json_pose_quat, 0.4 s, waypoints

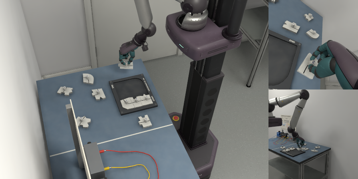R 303 -191 105, 1 1 -100, 93 -36 0, 1, tips 14 37 123, 18 62 123, 6 43 74, -10 40 66, -22 39 60. Camera 854 1058 1378, -29 -61 -74, -90 43 0
{"arm": {"position": [0.303, -0.191, 0.105], "rotation": [0.001, -0.823, -0.568, -0.005], "gripper": 0.001, "thumb": [0.014, 0.037, 0.123], "index": [0.018, 0.062, 0.123], "middle": [0.006, 0.043, 0.074], "ring": [-0.010, 0.040, 0.066], "little": [-0.022, 0.039, 0.060]}}

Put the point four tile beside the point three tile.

{"arm": {"position": [0.345, -0.128, 0.105], "rotation": [0.002, -0.949, -0.315, 0.001], "gripper": 0.000, "thumb": [0.014, 0.042, 0.122], "index": [0.018, 0.058, 0.122], "middle": [0.006, 0.044, 0.074], "little": [-0.021, 0.039, 0.059]}}
